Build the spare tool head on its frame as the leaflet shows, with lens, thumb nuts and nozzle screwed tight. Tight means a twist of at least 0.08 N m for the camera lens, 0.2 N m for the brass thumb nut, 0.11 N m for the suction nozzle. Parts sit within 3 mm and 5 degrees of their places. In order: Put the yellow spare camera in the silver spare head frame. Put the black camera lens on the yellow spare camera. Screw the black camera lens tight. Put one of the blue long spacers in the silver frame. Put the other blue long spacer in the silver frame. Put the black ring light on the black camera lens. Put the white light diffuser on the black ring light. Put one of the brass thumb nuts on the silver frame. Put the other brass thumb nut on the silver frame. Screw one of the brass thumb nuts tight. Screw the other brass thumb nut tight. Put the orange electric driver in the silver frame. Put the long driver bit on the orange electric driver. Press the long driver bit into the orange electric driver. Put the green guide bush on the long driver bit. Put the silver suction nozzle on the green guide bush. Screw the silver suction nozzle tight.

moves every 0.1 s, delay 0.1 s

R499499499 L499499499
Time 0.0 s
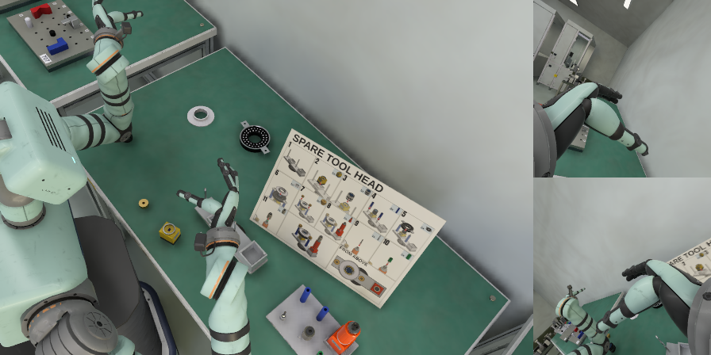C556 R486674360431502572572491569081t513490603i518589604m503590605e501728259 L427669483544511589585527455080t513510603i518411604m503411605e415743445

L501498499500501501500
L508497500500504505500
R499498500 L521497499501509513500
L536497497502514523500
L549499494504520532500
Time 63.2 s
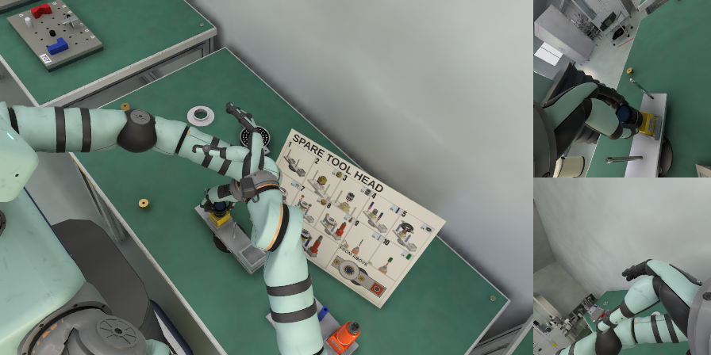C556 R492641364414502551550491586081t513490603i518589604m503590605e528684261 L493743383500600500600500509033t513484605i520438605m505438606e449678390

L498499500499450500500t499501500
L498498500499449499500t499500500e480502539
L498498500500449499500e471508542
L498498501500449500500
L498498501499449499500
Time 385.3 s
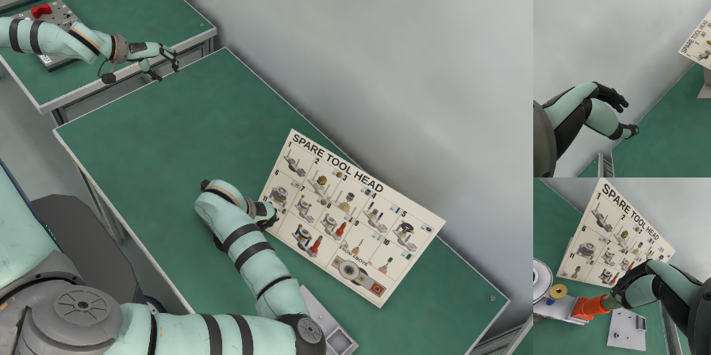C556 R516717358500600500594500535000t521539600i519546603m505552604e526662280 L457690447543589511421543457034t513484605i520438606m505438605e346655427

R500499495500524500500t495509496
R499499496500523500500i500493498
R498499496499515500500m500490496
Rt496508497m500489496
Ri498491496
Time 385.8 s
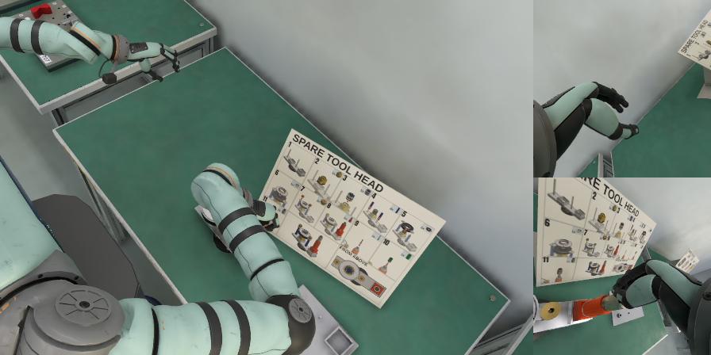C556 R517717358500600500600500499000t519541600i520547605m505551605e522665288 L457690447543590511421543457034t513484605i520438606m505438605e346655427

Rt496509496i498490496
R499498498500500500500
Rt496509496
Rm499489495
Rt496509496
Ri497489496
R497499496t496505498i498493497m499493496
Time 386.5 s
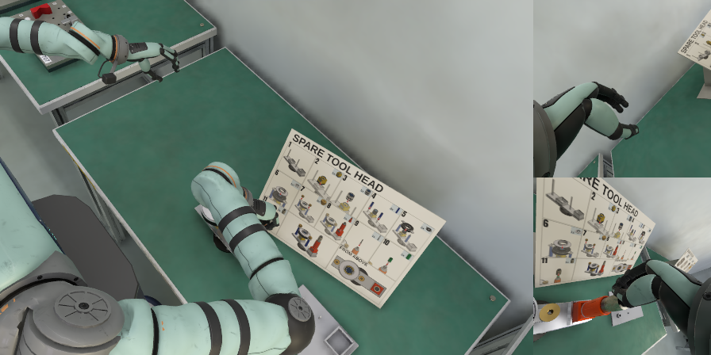C556 R517716358501600500600499499000t519542600i520547605m507549605e522665289 L457690447543589511421543457034t513484605i520438606m505438605e346655427

R495500495500500501500t495491502i499502499m499502499
Rt493478504i501512500m499510500
Rt493473504i501514500m499511500
Rt492471504i500511501m499511501
Rt490473502m499506500
Rt495488501m500502500
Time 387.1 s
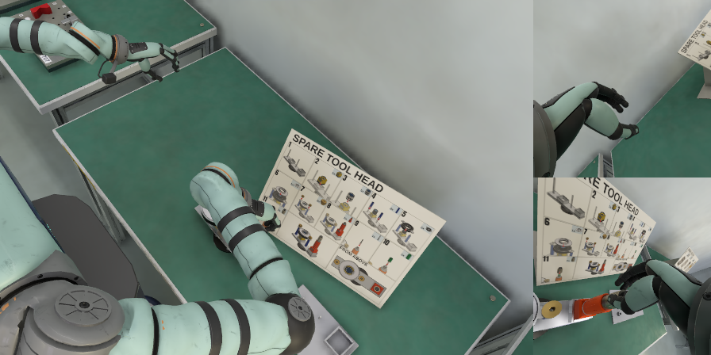C556 R516717357500600500600500499026t515522603i521560605m506560605e522665289 L457690447543589511421544457034t513484605i520438606m505438605e345655427

Rt499501501
Rt502507500m500499500
Rt502507500
hold
hold
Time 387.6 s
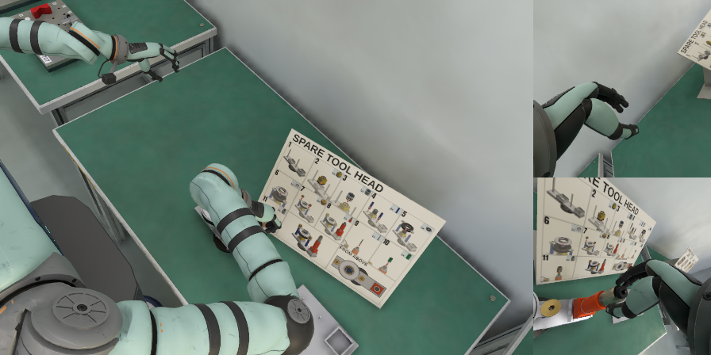C556 R516717357500600500600500499034t512515604i520562606m505562605e522665289 L457690447543589511421543457034t513484605i520438606m505438605e346655427

hold
R499499498500498500500
R500499498500493500500
R500499499500488500500
R500499499501482500500
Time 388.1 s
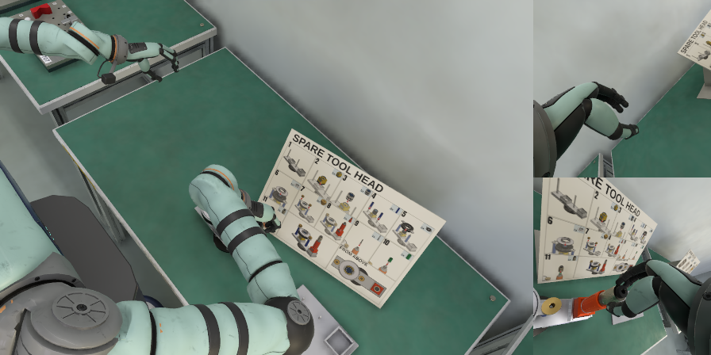C556 R516717357500600499600500504033t512517604i520562606m505562605e523665288 L457690447543589511421544457034t513484605i520438606m505438605e346655427

R500499498501477500500
R499498498500469500500
R499498498500461501500
R500498499500462501500
R501498499501469500500e507481480
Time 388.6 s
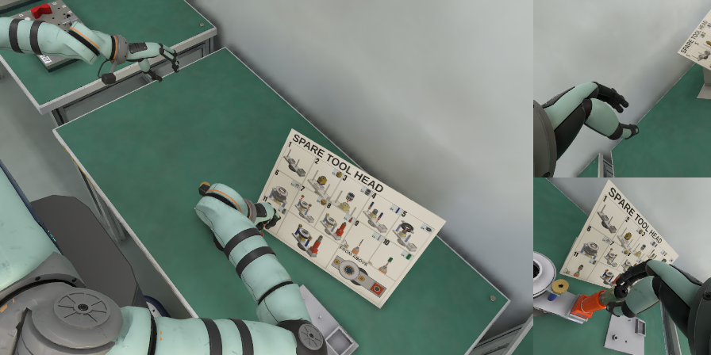C556 R516717357500600499585500552033t512517604i520562606m505562605e526660277 L457690447543589511421544457034t513484605i520438606m505438605e346655427

R500499499501481500500
R500499499501492501500
hold
hold
hold
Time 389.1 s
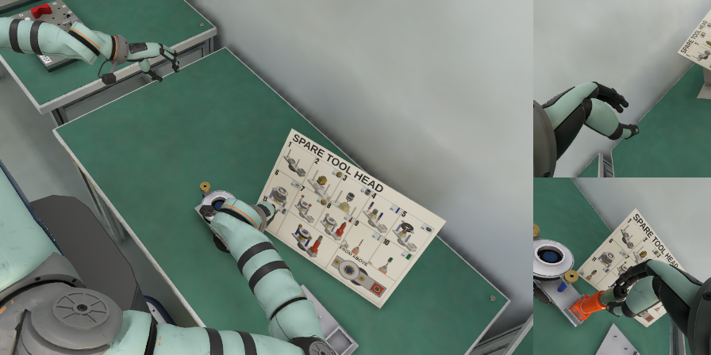C556 R516717357500600500565500576033t512517604i520562606m505562605e528655271 L457690446543589511421544457034t513484605i520438606m505438605e346655427

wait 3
Rt500504500i500493499m500496500
hold
Rt500504500m500496500
Rt500504500i500495500m500496500
Rt500504500m500496500
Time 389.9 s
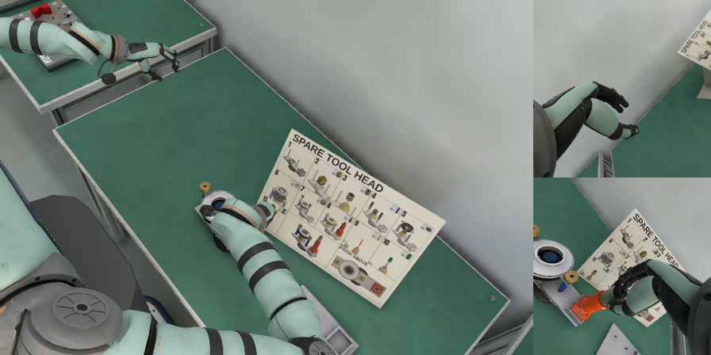C556 R516717357500600500565500576025t512520604i520556605m505558605e528655271 L457690446543589511421544457034t513484605i520438606m505438605e346655427

Rt500499500i500501500m500496500
Rm500496500
Rt501504499i500497499m500499499
Rt501512498i499493499m500497499
Rt501513497m500496498
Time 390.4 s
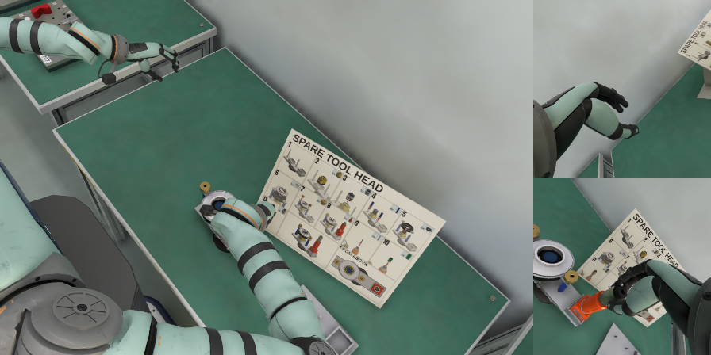C556 R516717357500600500565500576022t513520604i520555605m505554605e528655271 L457690446543589511421544457034t513484605i520438606m505438605e346655427

R499498499500503500500t501513497i499493498m500494498
R499498499500507500500t501513497i499492498
R500499499500509499500
R500499499500510499500t502513497
R499498499500511500500
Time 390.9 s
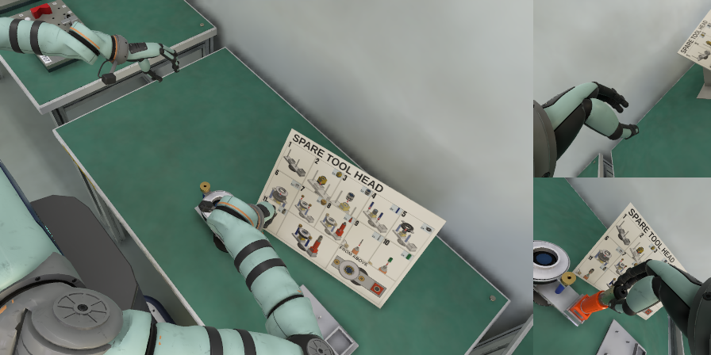C556 R516717357500600500572500569020t511522604i520554605m505554605e528657272 L457690446543589511421544457034t513484605i520438606m505438605e346655427

R499498499500511500500
R500499499500511500500t504514496
R500499498500510500500t505516495i498492497m500493497
R500498498500510500500t506518495i498491497m499492497
R500498499500511500500t506519494m499491496e499503510
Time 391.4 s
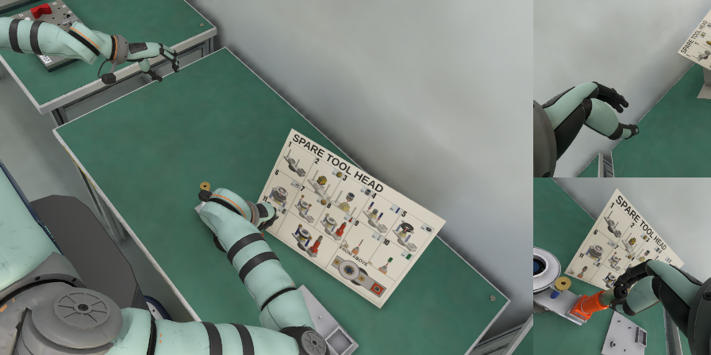C556 R516717357500600500585500553019t510523604i521554605m506554605e526660276 L457690447543589511421544457034t513484605i520438606m505438605e346655427

R500499499500511500500t507518494i498490497
R500498499500511500500
R500498499500508500500t509518495m500492497
R499499499500504500500
hold
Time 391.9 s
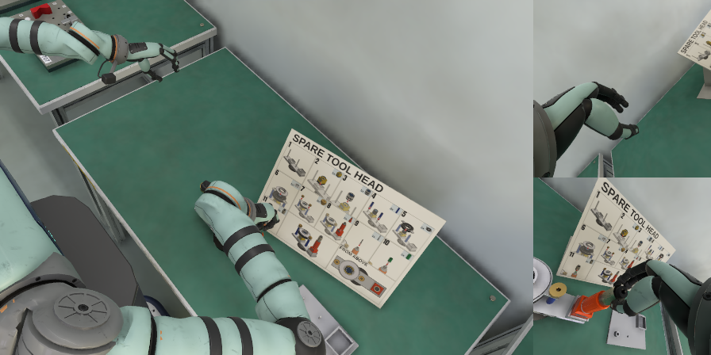C556 R516717357500600500593500538018t508523604i521553605m505553605e525662280 L457690447543589511421544457034t513484605i520438606m505438605e346655427

hold
R500498499t508514497i498492498m500494498
Rt503505499i499497499m500498499
Rt500499500i500501500m500501500
Rt500499500
Rt501498500i500502500m500502500
Rt501498500i500502500m500502500
Rt502495500i500507500m500506500
Rt503495500i499507500m500506500
Rt503497500m500505500
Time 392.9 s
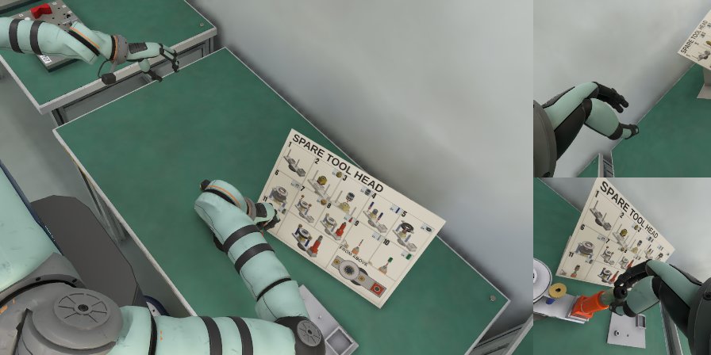C556 R516717357500600500593500537026t509519604i521557606m505557605e525662280 L457690446543589511421544457034t513484605i520438606m505438605e346655427

Rt503499500m500503500
R499498498
hold
R500497499
hold
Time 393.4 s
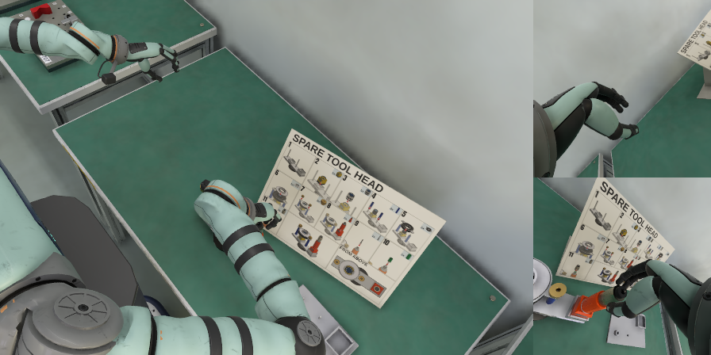C556 R516717357500600500593500537034t512516604i520563605m505562605e525662280 L457690446543589511421544457034t513484605i520438606m505438605e346655427

R500497499
R500495498
R499491498
R499485499
R500481499
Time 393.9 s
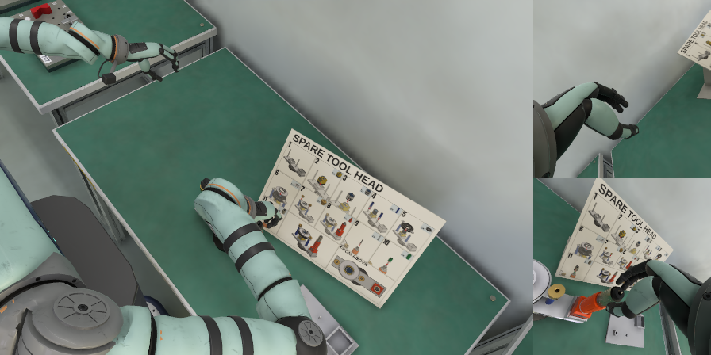C556 R516714357500600500593500537034t512516604i520563605m505563605e526661280 L457690447543589511421544457034t513484605i520438606m505438605e346655427

R500483499
R500489499
R499494499
hold
hold
